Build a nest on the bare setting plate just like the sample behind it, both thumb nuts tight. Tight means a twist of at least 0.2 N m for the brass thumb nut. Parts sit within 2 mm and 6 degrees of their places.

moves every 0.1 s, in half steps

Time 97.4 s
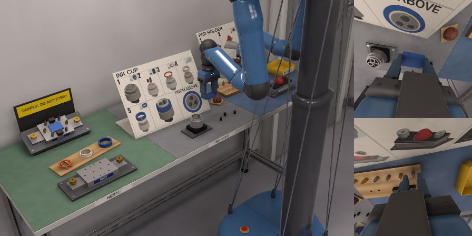C530 R585731769500600500578500562024e634681706 L530718672500600500578500562054e572678606

hold
hold
hold
hold
R499500499 L500500500
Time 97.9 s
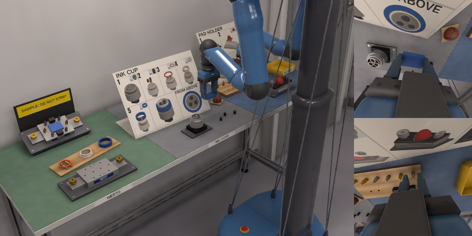C530 R585731769500600500578500562024e634681706 L530719672500600500578500562054e572678606

R499500499
hold
hold
R499514499
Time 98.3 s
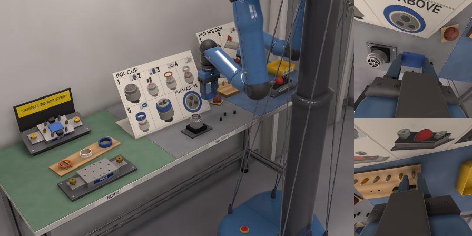C530 R585732769500600500578500562024e634681706 L530719672500600500578500562054e572678606

R499528499
R500534500
R500532500
R500522500
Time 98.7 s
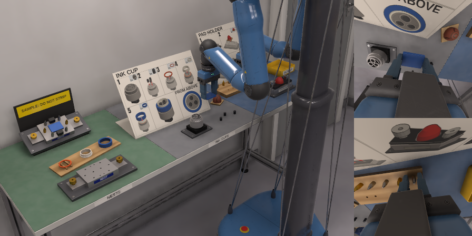C530 R585738769500600500578500562024e634681706 L530719672500600500578500562054e572678606

R500510500
hold
hold
R501498499500498500476
hold
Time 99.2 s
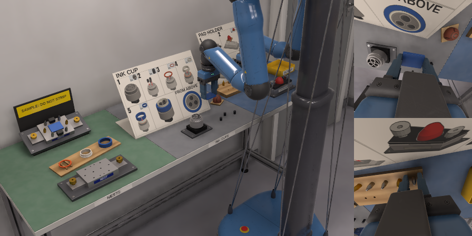C530 R585740769500600500578500563024e634681706 L530719672500600500578500562054e572678606

R500500500500500500500
hold
hold
hold
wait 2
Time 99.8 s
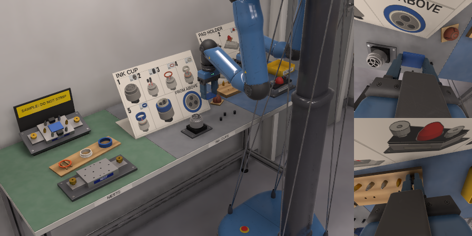C530 R585740769500600500578500563010e634681706 L530719672500600500578500562054e572678606

R500474500 L479500508500506500500
R500444500 L460500518500514500500
R501422496 L452500521500518500500
R506414487 L456498519500518500500
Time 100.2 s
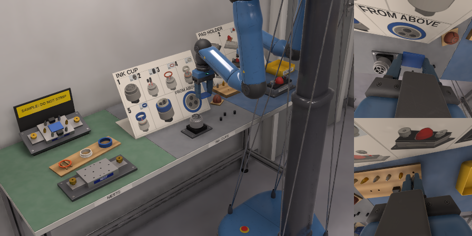C530 R585731769500600500578500563010e634681706 L524719674500600500582500557054e569680613

R523432459 L475498510
R539460430
R549482412 L501498499
R553494408
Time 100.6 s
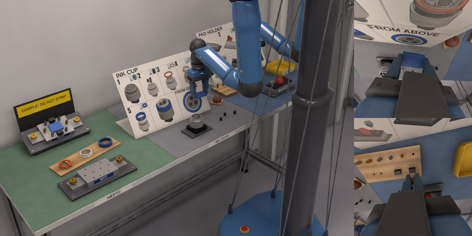C530 R591719758500600500578500563010e641682696 L519719676500600500586500551054e568680616

R553500408
R549502412
R541502424
R532500440
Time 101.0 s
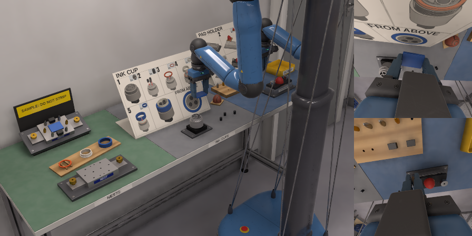C530 R602719739500600501578500563010e656679680 L519719676500600500586500551054e568680616

R519500466
hold
hold
hold
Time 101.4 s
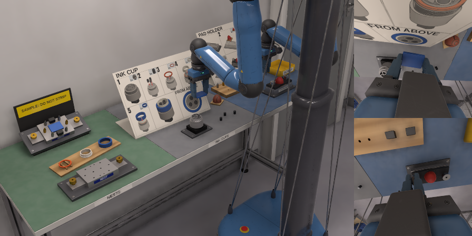C530 R606719732500600500578500563010e660678677 L519719676500600500586500552054e568680616

hold
hold
B500503502
B501509505
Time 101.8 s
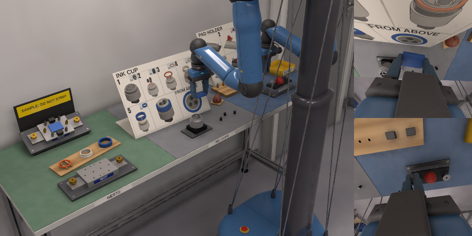C530 R605719733500600500578500563010e659678677 L519718676500600500586500552054e567680616

B502515508
B502521511
B503527515
B504533518
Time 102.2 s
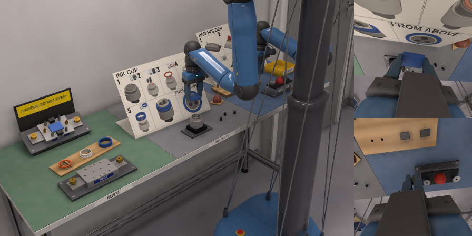C530 R597719729500600500576500565010e651678673 L512718670500600500584500554054e561680609

B504538520
B504542523
B504546526
B505551528
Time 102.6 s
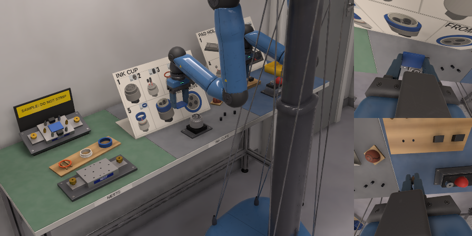C530 R574719716500600500571500571010e633678666 L494718651500600500580500560054e548680595

B505554530
B505557531
B505559533
B506561534
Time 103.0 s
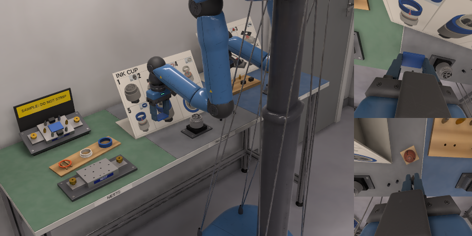C530 R546719697500600500564500577010e610678653 L473719625500600500574500568054e532680575

B506562534
B506562534
B505562534
B505562534
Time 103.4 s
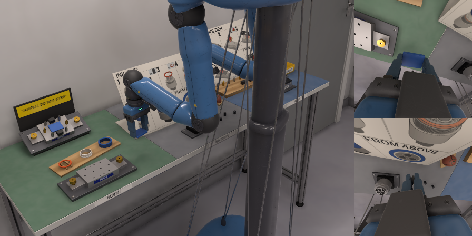C530 R518719674500600500555500584010e587678637 L453719594500600500566500575054e517680551

B505560533
B506558532
B505555531
B505552529
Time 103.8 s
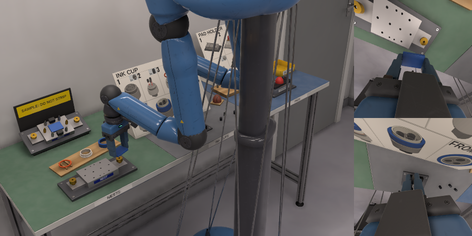C530 R494719649500600500546500589010e566678620 L437719563500600501558500581054e506680527

B505548526
B505545524
B504540522
B503535519
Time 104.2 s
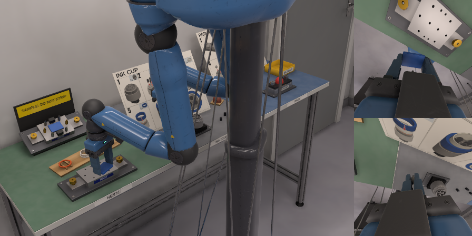C530 R479719631500600500540500592010e552678605 L428719542500600500552500585054e498680508

B503529516
B503523513
B502517510
B501512507
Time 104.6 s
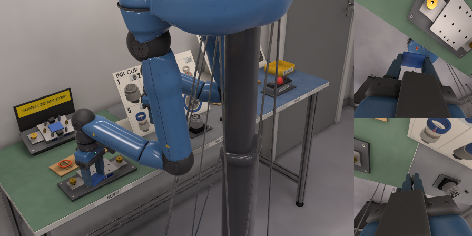C530 R469719617500600500536500593010e544678597 L423719525500600501548499588054e495680498

B501506503
hold
hold
hold
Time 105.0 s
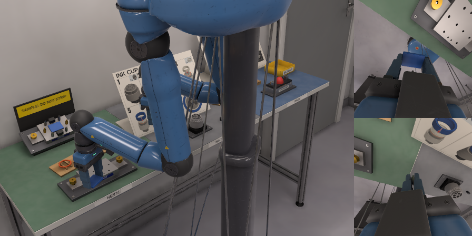C530 R468719616500600500535500594010e543678596 L422719524500600500548500588054e495680496

hold
hold
L497500516500510500500
L495500536500522500500
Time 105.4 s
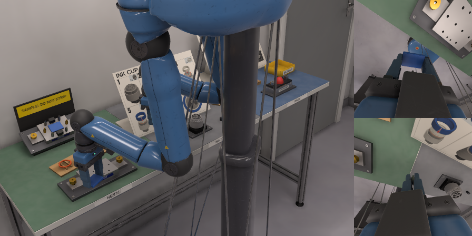C530 R468719616500600500535500594010e543678596 L422719525500600500550500586054e494681496

L492500551500526500500
L489500563500526500500
L489498576500526500500
L488500583501526499500
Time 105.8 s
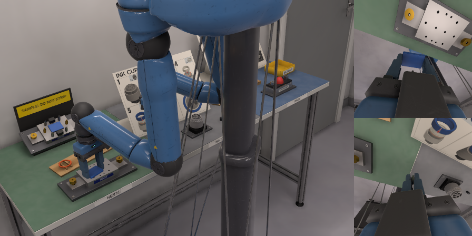C530 R468719616500600500535500594010e543678596 L420719539500600499567501575054e485682499

L486510587503524500500
L486518584503522500500
L490526569500514500500
L493530553500506500500
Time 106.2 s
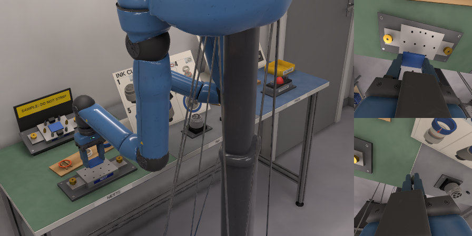C530 R468719616500600500535500594010e543678596 L417723557500600499577500563054e476681506

L494532537
L496532526
L499524513
L500516503
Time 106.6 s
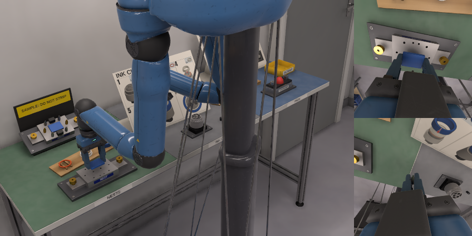C530 R468719616500600500535500594010e543678596 L416729563500600500578500563054e473681509

L501510499
hold
L500500500
hold
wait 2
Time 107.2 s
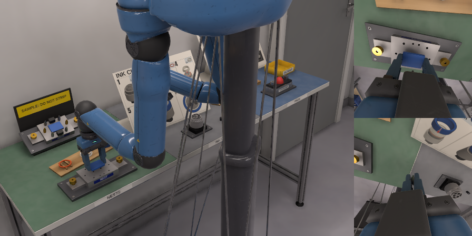C530 R468719616500600500535500594010e543678596 L416731563500600500578500563054e473681508

L500504500
L501508501
L501508501
L500508500
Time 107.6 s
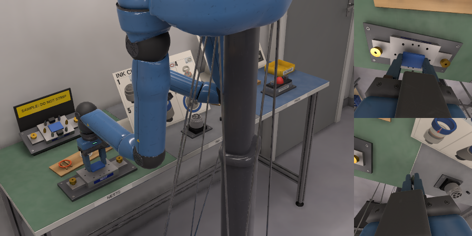C530 R468719616500600500535500594010e543678596 L416732563500600500578500563054e474681508

L500510500
L501510499
hold
hold
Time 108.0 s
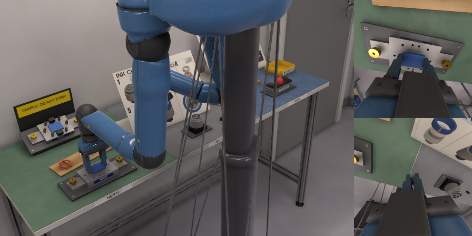C530 R468719616500600500535500594010e543678596 L416734563500600500578500563054e474681508

hold
L499506501
L500510500500500500510
L500506500500500500508
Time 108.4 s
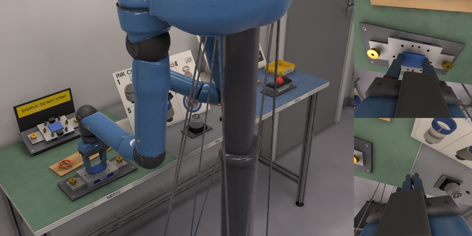C530 R468719616500600500535500594010e543678596 L416735563500600500578500563054e474681508

hold
hold
hold
L500500500
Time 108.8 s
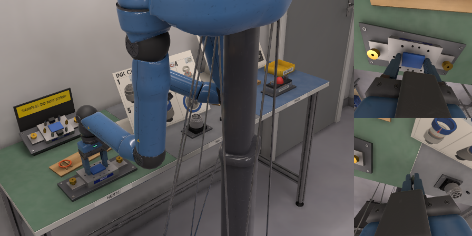C530 R468719616500600500535500594010e543678596 L416735563500600500578500563062e474681508

R497500497500502500500 L500496500
R485500487500508500500 L500474500
R467500473500516500500 L501450499
R451500462500520500500 L505432488500498500500
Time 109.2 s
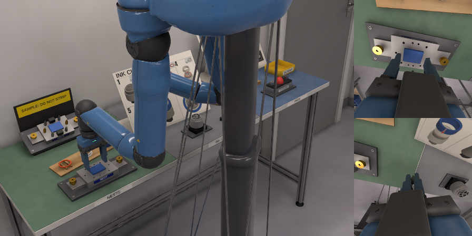C530 R463719612500600500543500590010e541679598 L416728563500600500578500563062e473681508

R441498455500520500500 L510428474500494500500
R430498446499518501500 L520452451500482500500
R420498436499518501500 L530478430500470500500
R418498432499520501500 L538494416500464500500
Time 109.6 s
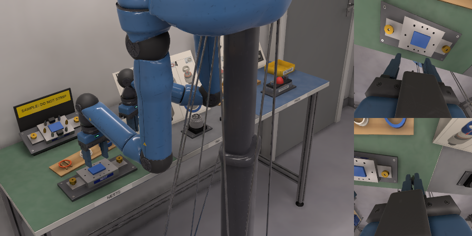C530 R447719600500600501556499583010e526681603 L421719551499600501566500575062e479682503

R418498432497520500500 L539498411500464500500
R417498434497520500500 L540500410499464499500
R417498434499520501500 L539500414499464499500
R417500437499520501500 L534502426500470500500
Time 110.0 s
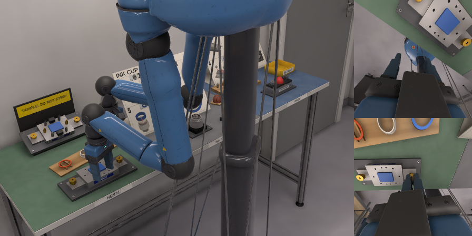C530 R429719585500600500568500573010e507681600 L430719532500600501544499590062e495680493

R417500437500520500500 L528502439500476500500
R416504435500518500500 L516500464499486499500
R420510436499518501500
R433520448
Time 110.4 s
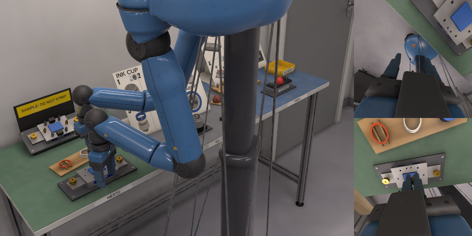C530 R412720570500600500578499563010e489676594 L433719525500600501536499593062e503678491

R448528462
R465534474499500501500
R478532483
R488524492
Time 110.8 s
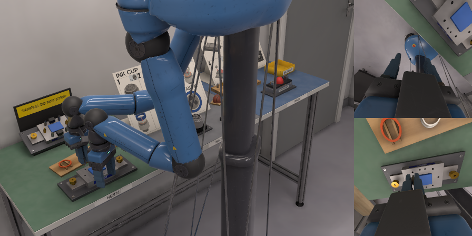C530 R405727565500600500578500563010e481672590 L433719525500600500536500593062e503678491

R496516499
R500510500
R501506501
hold
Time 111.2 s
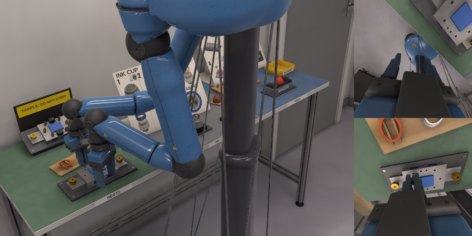C530 R404730565500600500578500563010e480672590 L433719525500600500536500593062e503678491

hold
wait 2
R499502501
R497506503500502500500
R499508501
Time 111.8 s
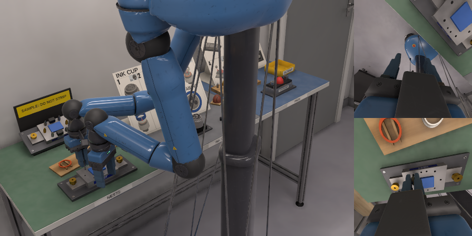C530 R404731565500600500578500562010e480672590 L433719525500600500536500593062e503678491

R500508500
R501508501
R501508501
R500506500
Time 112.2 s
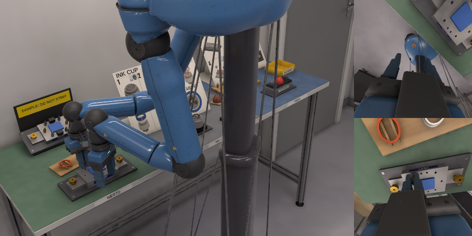C530 R404732565500600500578500562010e480672590 L433719525500600500536500593062e503678491

hold
hold
hold
R500508500
R500516500500500500510
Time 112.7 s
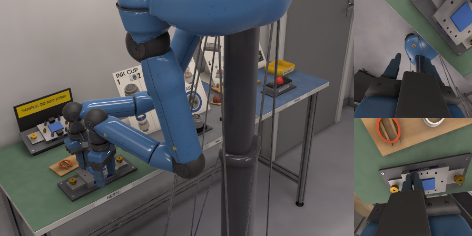C530 R404733565500600500578500562010e480672590 L433719525500600500536500593062e503678491

R500512500500500500508
R500504500
hold
R501496501
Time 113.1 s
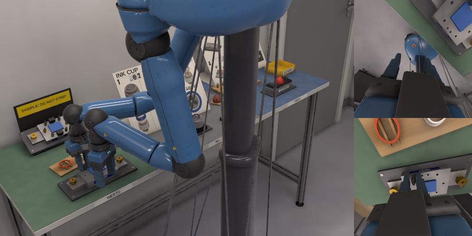C530 R404735565500600500578500562020e480672590 L433719525500600500536500593062e503678491

R500474500
R501450501500500500506
R515430511500496500500
R532426524500492500500 L502500504500500500461
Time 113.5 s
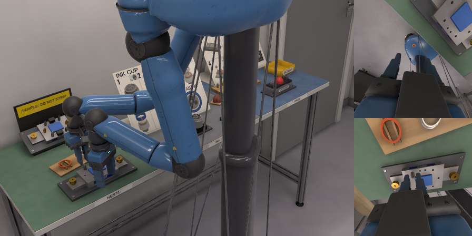C530 R404727566500600500578500563018e481673591 L433719525500600500536500593062e503678491

R556452542501488499500 L509500526
R574482558501484499500 L516498552
R582498565500480500500 L523498574
R583500566500480500500 L526500588
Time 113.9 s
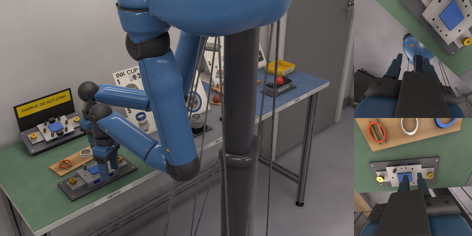C530 R417718576499600500571501570024e495678597 L435719533500600500536500593055e498679489

R584502565501480499500 L524500581
R583502563501480499500 L519498563
R583502563501480499500 L510498533
R583502563501482499500 L503500511
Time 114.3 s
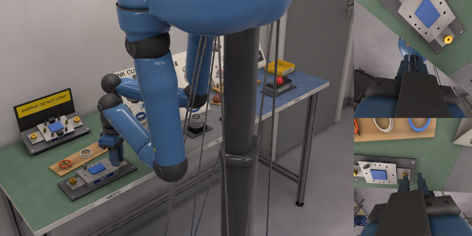C530 R435718590499600500559501581024e514682602 L440719549500600500536500593023e490680490

R583500563501482499500
R583500563501480499500
R582502565501480499500
R580502564501480499500
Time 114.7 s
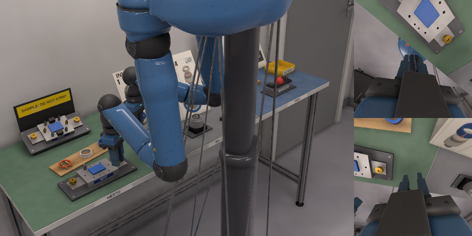C530 R456718606500600500545501589024e533681602 L440719549500600500536500593023e490681491

R573502557501482499500
R561502546501486499500
R535500526
R510500509503498500500
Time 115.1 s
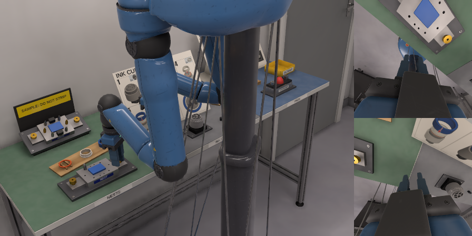C530 R468719616500600499536501593024e543678596 L440719549500600500536500593023e490681491

hold
R500502500
hold
hold
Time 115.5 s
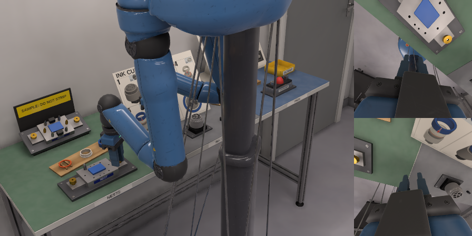C530 R468719616500600500536500593024e543678596 L440719549500600500536500593023e490681491

R501500501
R500500503
R500500503
hold
